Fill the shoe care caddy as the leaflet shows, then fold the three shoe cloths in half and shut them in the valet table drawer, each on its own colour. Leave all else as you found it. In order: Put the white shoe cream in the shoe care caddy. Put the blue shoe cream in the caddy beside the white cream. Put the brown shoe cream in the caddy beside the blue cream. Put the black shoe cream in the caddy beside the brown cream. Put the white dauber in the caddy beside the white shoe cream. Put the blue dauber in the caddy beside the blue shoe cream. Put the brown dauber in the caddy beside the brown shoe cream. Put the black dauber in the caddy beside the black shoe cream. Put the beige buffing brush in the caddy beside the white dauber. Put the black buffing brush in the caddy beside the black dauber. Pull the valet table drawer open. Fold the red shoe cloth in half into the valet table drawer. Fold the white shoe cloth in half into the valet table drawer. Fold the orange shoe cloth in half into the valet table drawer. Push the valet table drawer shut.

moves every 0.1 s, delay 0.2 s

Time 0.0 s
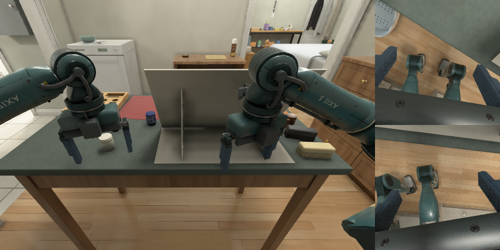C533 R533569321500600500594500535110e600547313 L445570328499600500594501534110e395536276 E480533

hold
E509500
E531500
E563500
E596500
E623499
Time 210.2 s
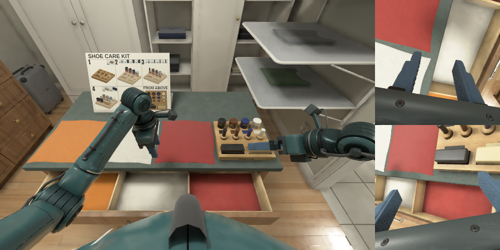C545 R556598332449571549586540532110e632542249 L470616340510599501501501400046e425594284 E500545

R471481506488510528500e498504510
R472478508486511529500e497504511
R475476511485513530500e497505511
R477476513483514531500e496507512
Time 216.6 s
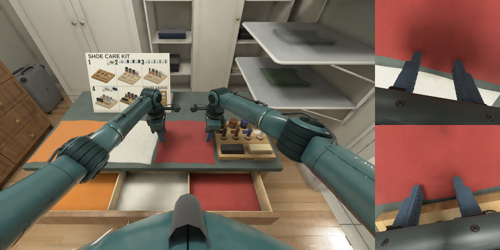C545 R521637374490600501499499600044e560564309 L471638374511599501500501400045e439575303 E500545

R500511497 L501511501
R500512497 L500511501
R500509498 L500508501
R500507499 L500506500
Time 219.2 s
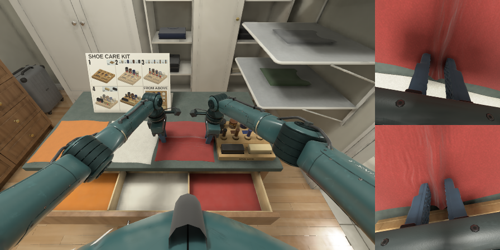C545 R521642373490599500499500600021e559567308 L471642374511599501500501400021e442575304 E500545

hold
hold
R500502500500500500495 L499503500499500500494
hold
hold
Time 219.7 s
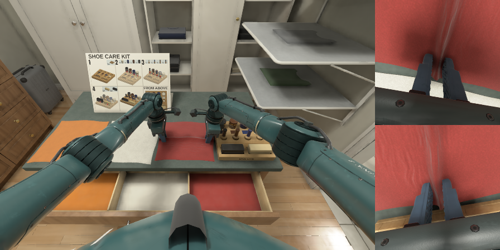C545 R521642373490599500499500600015e558567308 L471642375511599501500501400016e442575304 E500545

hold
R501502500500500500496 L500503500500500501497
hold
R501503499500500499503 L499503500500500500503
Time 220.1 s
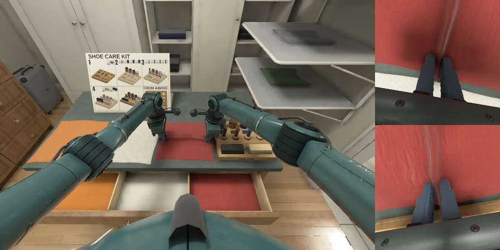C545 R521642373490599500499499600011e559567308 L471642375511599501500501400010e442574304 E500545

hold
R501502500499500500495 L499503500500500500495
hold
hold
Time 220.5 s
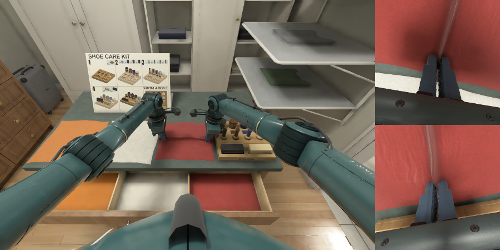C545 R521642373490599501499499600005e559567308 L471642375511599501500501400005e442574304 E500545

hold
hold
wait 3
R501495500 L499496498
R500488500 L499489498
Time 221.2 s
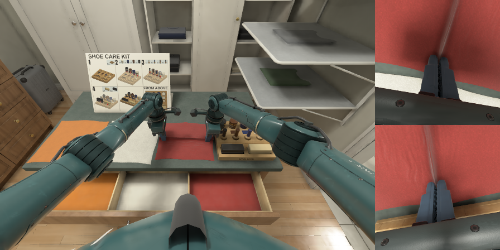C545 R521642373489599500499500600002e559567308 L471642375510599501500501400002e442574304 E500545

R500483500 L500483498
R501481500 L500481497
R501482500e510490503 L500482498
R500483500 L500482498
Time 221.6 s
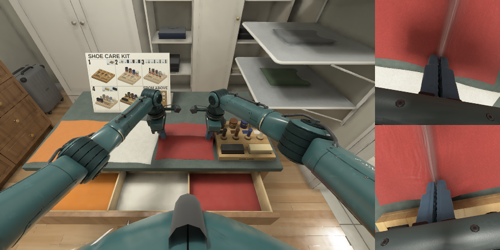C545 R521637373490599500499500600002e561565308 L471637374510599501500501400002e440575303 E500545

R500482499 L499481498
R500481498 L499481497
R500480497 L500480496
R501478497 L500479495
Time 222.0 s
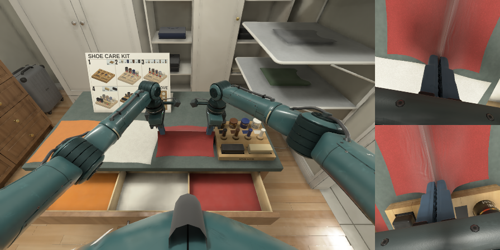C545 R521629373490599500499500600002e565561310 L471629373510599501500501400002e436576303 E500545

R501478496 L500479495
R501478495 L500479495
R501478495 L501478494
R501478495 L500478494
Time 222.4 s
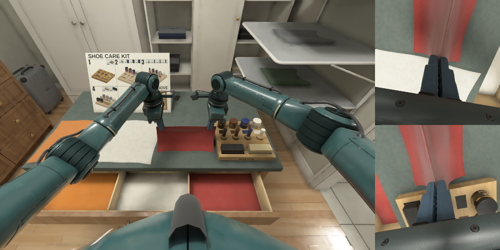C545 R521619371490599500499500600002e570558310 L471619371510599501500501400002e434575303 E500545

R500481496 L500481495
R500484497 L500485497
R500491498 L500492498
L500497500
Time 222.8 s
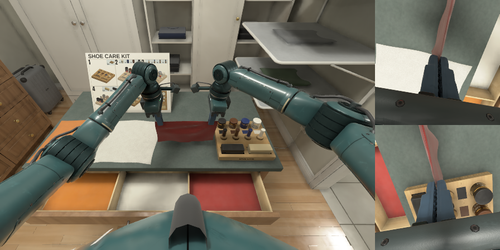C545 R521610369490599500499500600002e573555310 L471610368510599501500501400002e432574303 E500545

hold
L500500500
hold
hold
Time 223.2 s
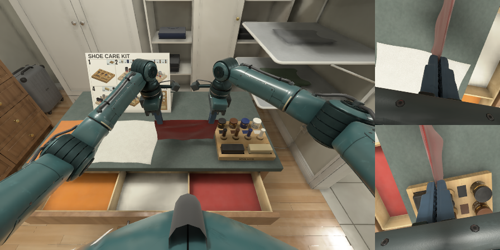C545 R521608369490599500499500600002e574554310 L471609368510599501500501400002e432574304 E500545

hold
hold
hold
hold
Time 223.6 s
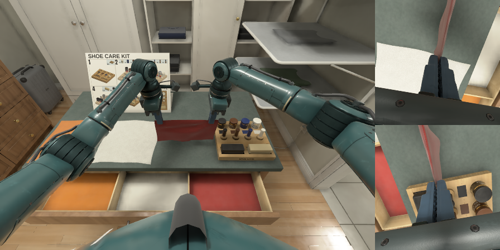C545 R521608369490599500499500600002e574554310 L471609368510599501500501400002e432574304 E500545

hold
hold
hold
hold
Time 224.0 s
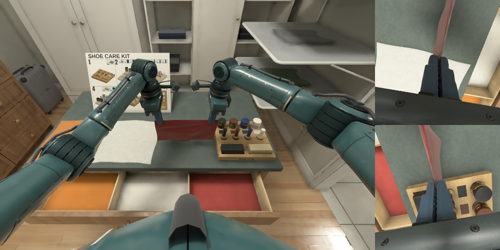C545 R521609369490599500499500600002e574554310 L471609368510599501500501400002e432574304 E500545

hold
hold
hold
R502500491 L501500491
R503500480e519501494 L502501480
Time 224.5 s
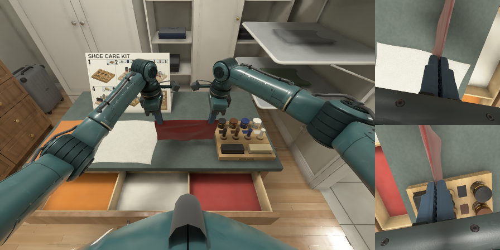C545 R521609369490599500499500600002e574554310 L471609368510599501500501400002e432574304 E500545

R504500469e526502491 L503501469e480513488
R504500462e528504488 L503500462e472509488
R504500458e528505487 L503500457e469505488
R505500457 L504500456e469499489
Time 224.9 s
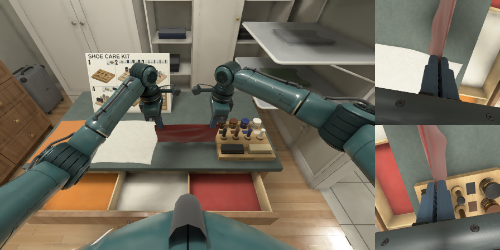C545 R522609361490599501499499600002e581555308 L472609360510599502500502400002e427578300 E500545

R509501457 L508501457e472494494
R515502460 L514501460e479490499
R523503466 L522501467e492488504
R530502474 L530501475e505488509
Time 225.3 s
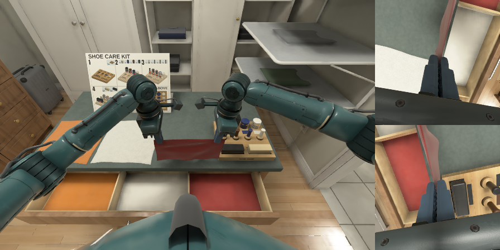C545 R524609343490599501499499600002e593557301 L475609342510599502500502400002e414578296 E500545

R535503483 L535503485e518495512
R537504491 L536503494e527500511
R538503498 L537503499
R537504501 L536504500
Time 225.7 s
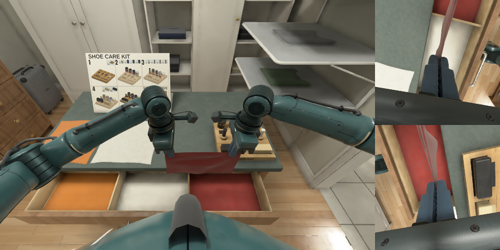C545 R537610331489599500499499600002e607556292 L486610330510599501500501400002e415574299 E500545

R534510501 L533509501
R529515502 L528515502
R521519502 L520520502
R514522503 L512523502
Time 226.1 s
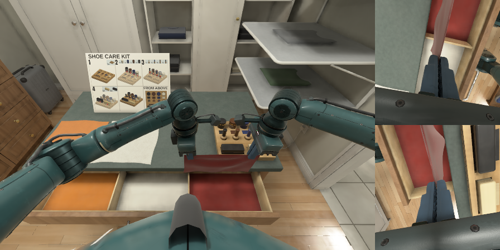C545 R552612331489599500499500600002e616555282 L502613330510599501500501400002e429575302 E500545

R507524503 L506524503
R503525503 L502525503
R501526503 L501526503
R500526503 L500527503
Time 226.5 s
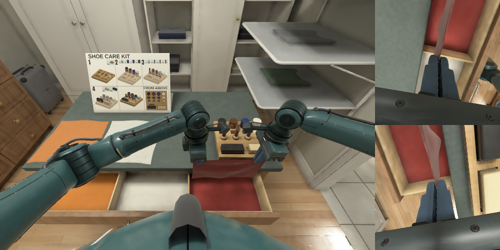C545 R559622332489599500499500600002e617557279 L509622330510599501500501400002e435578301 E500545

R500526503 L500526504
R500525503 L500525503e505511492
R500522502 L500523503
R500517502 L500519502
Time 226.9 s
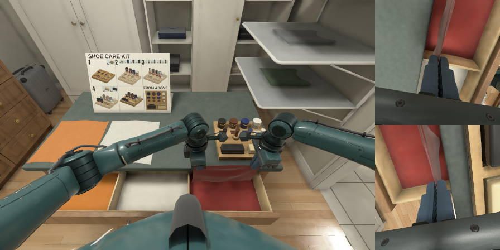C545 R559633333490599500499500600002e615561280 L509633332510599501500501400002e436582299 E500545

R500510501 L500510502
hold
L500500500
R500500500
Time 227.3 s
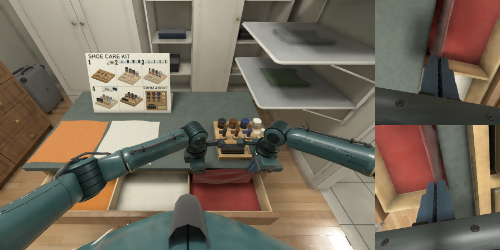C545 R559641334490599500499500600002e613564280 L509641333510599501500501400002e437585296 E500545

hold
hold
hold
hold
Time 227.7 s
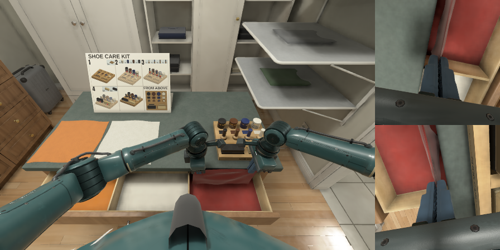C545 R559641334490599500499500600002e613564280 L509641333510599501500501400002e438585296 E500545

hold
R502505498 L502505498
R504509496 L503510496
R503510492 L503511492
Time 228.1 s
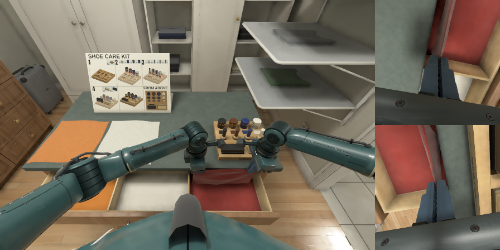C545 R559641334490599500499500600002e613564280 L509641333510599501500501400002e438585296 E500545

R501509488 L501509489
R500509487 L500509487
R500510488 L500510487
R500512488 L500511488
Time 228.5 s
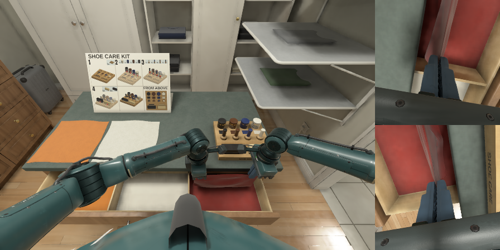C545 R560645330490599500499500600002e614566278 L510646329510599501500501400002e438587295 E500545

R501513489 L500513488
R501513489e502501497 L499513488
R500513489 L499512489
R501512489 L499512490
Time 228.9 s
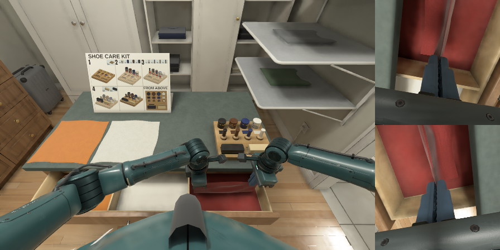C545 R560651325490599500499500600002e615567275 L510651323510599501500501400002e437590292 E500545

R501510490 L499511491
R501506494
R501502498 L499502498
hold
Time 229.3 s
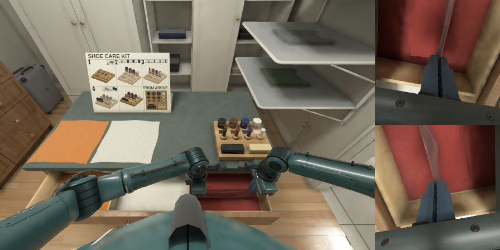C545 R560655320489599500499500600002e616568274 L510656319510599501500501400002e436592289 E500545

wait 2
R501504496 L500504496
R500508492 L500508492
R500511489 L500511489
R500511488 L499511489
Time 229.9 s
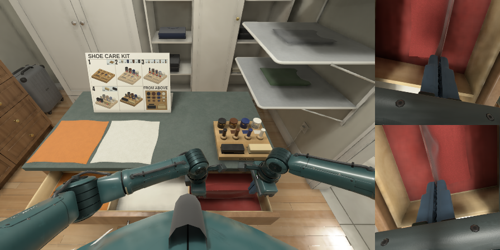C545 R560656319489599500499500600002e616568273 L510656318511599501500501400002e436593288 E500545

R500511489 L499512489
R501511489 L500511489
R501511490 L500511489
R500511490 L500511490
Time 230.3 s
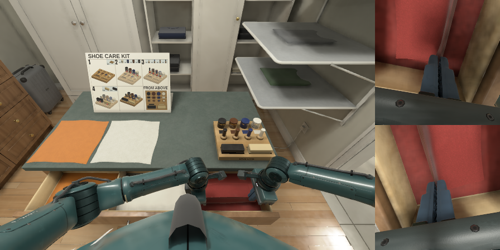C545 R560661315490599500499500600002e616570271 L510661314510599501500501400002e435595286 E500545

R500510492 L499510492
R500509494 L499509493
R500508495 L499508495
R500508495 L499507496
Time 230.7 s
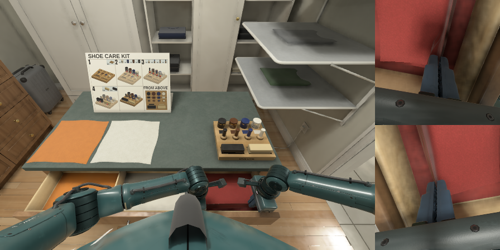C545 R560666310490599500499500600002e616571270 L510666309511599501500501400002e435597283 E500545

L500505497
hold
hold
hold
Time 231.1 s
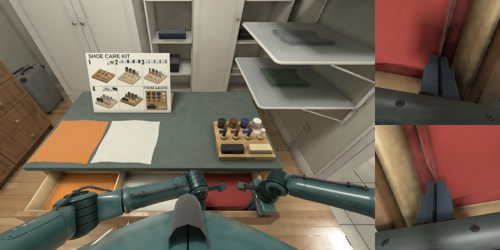C545 R560668309490599500499500600002e616573269 L510668308511599501500501400002e435598282 E500545

R500500501500500500515 L499503501500500500514
R500500502500500500509 L499503502500500500509
R500500502 L499503502
R500499502 L501500501
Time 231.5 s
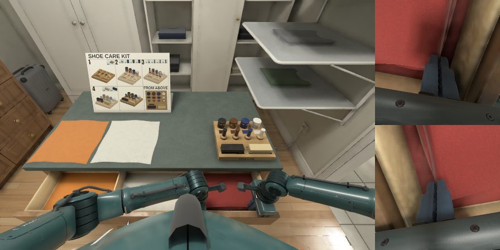C545 R560669309490599500499500600006e615573269 L510668308511599501500501400004e435598282 E500545

L501499501
hold
hold
L500499500
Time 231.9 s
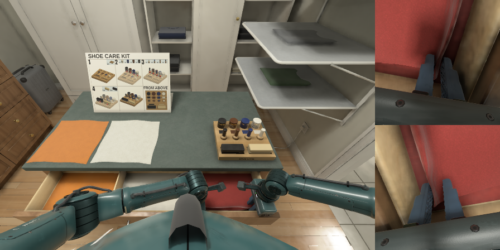C545 R560668309490599500499500600013e615573270 L510669308511599501500501400011e435598282 E500545

R500494500 L500494500
R500488500 L500488500
R501485500 L500485500
R501485499 L499485500
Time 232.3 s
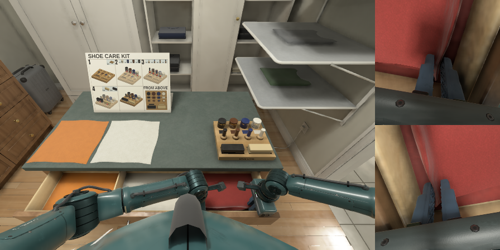C545 R560667309490599500499500600011e616572269 L510668308511599501500501400011e435598282 E500545

R500485500 L499486501
R500485500 L500486501
R499483501 L501483501
R499478502 L500478501
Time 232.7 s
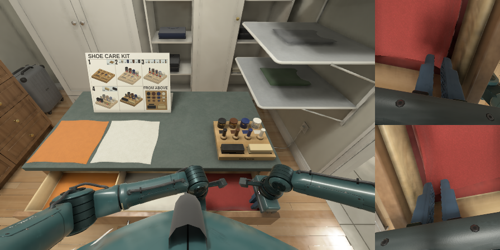C545 R561661309490599500499500600011e618569269 L510661308511599501500501400011e433597283 E500545

R500471503 L499471503e497491510
R501466503 L499466504e497489512
R501464504 L500464504
R500465506500500500515 L500465505499500500515
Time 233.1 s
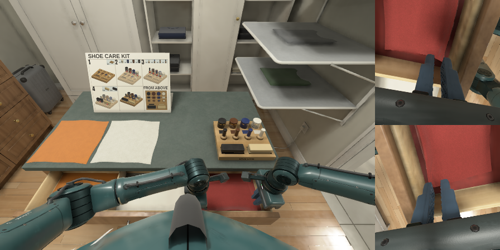C545 R560651310490599500499500600011e620565268 L510651309511599501500501400011e432594286 E500545

R500466508 L500466508
R500467510500500500522 L500468511500500500527
R499470512 L500469512
R498473512499500500510 L500472512500500501515
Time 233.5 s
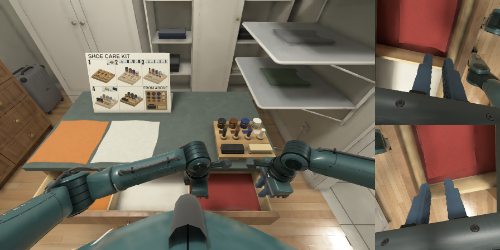C545 R561635313490599501499499600025e623559268 L510636311511599501500501400020e432590291 E500545

R499478510e499491507 L500478510
R500485506 L500485507
R500492503 L500492503
R500498501
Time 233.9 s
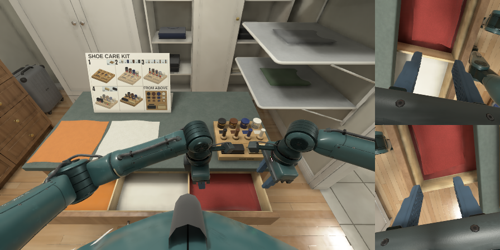C545 R560623317490599500499500600044e623555270 L510624316510599501500501400044e433585296 E500545

hold
hold
E501500
E515500
E540500
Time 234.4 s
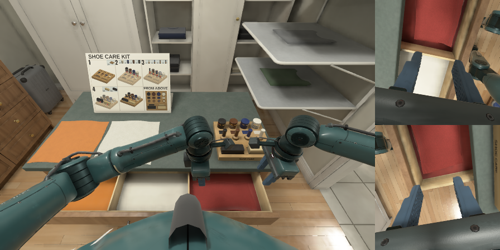C545 R560622318490599500499500600044e623555270 L510622317510599501500501400044e434584297 E500545

E572500
E603500
E629500
E646500
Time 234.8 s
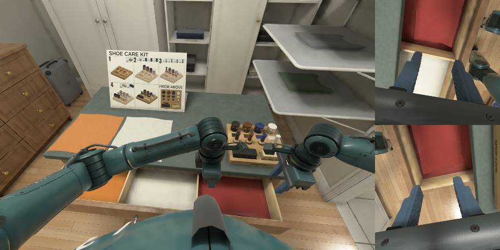C545 R572622309490599501513500599044e627555252 L521622315510599499486501401044e443584305 E508545

E652500
E647500
E631500
E607500
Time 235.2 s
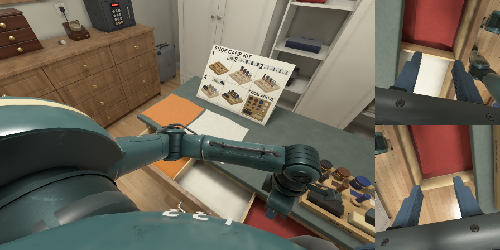C545 R602622254492599507566500575044e616555177 L564622287508599494433501426044e494584323 E542545

E575500
hold
hold
hold
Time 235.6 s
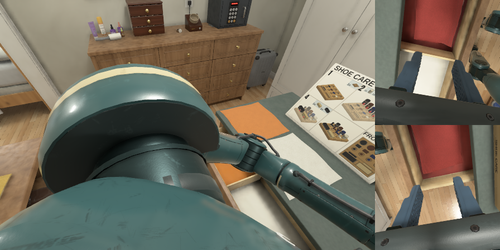C545 R600622201497599510594500533044e575555126 L583622248504599491405501468044e539584314 E571545

hold
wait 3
E496500
E479500
E450500
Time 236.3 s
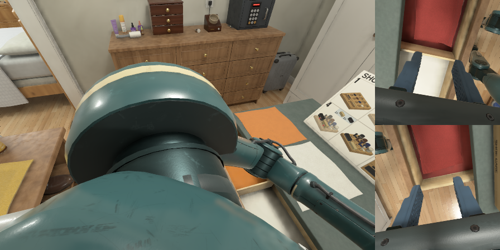C545 R598622195497599510596500527044e568555122 L584622243504599490403501474044e544584311 E575545

E418500
E388500
E365500
E351500
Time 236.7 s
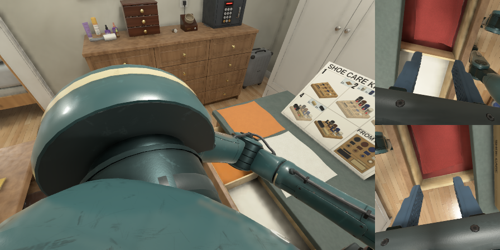C545 R603622212496599509590500543044e586555135 L580622258505599491409501458044e529584318 E565545

E349500
E357500
E375500
E401500
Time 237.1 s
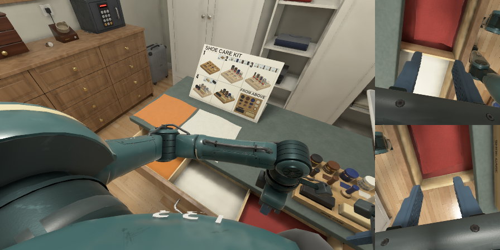C545 R595622276491599505549500587044e626555203 L550622300509599496450501413044e474584320 E530545

E436500
hold
hold
hold
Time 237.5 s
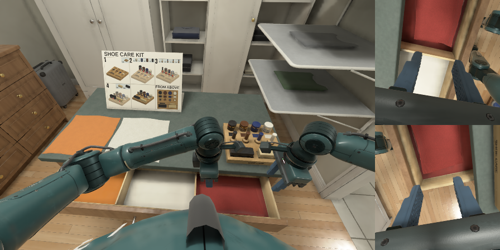C545 R564622315490599500503500600044e624555265 L513622317510599500496501400044e437584299 E503545

hold
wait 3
B500501500
B500504500
B500509500
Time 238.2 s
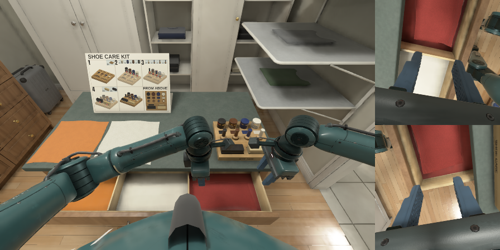C545 R560622318490599500499500600044e623555271 L509622317510599501500501400044e434584296 E500545

L500500500 B500514500
B500519500
B500523500
B500526500
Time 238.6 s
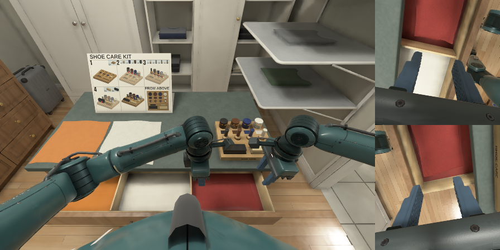C545 R560622318490599500499500600044e623555271 L509622317510599501500501400044e433584296 E500545

B500529500
B500532500
B500534500
B500535500
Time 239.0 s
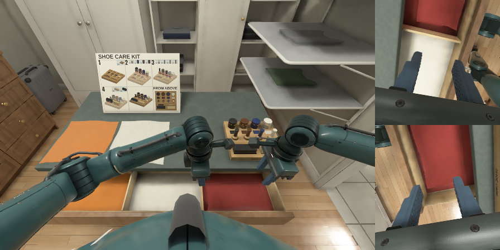C545 R560622318490599500499500600044e623555271 L509622317510599501500501400044e434584296 E500545

B500536500
B500537501
B500537501
B500537500
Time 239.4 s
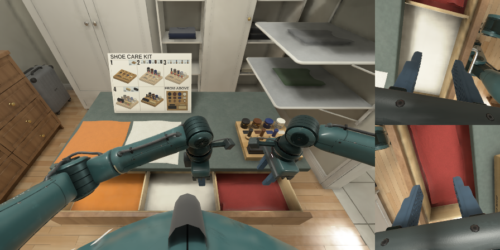C545 R560622318490599500499500600044e623555271 L509622317510599501500501400044e433584296 E500545

B500534500
B500532500
B500530500
B500527500
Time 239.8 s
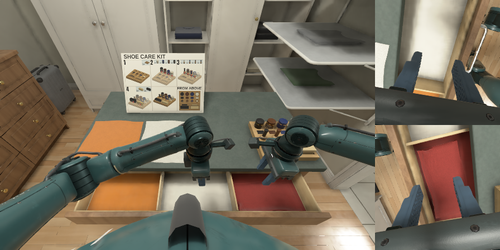C545 R560622318490599500499500600044e623555271 L510622317510599501500501400044e434584296 E500545

B500524500
B500520500
B500516500
B500511500
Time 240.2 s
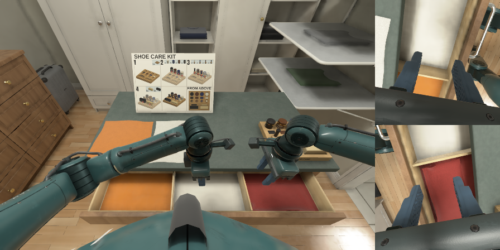C545 R560622318490599500499500600044e623555271 L510622317510599501500501400044e434584296 E500545

B500506500
hold
hold
hold
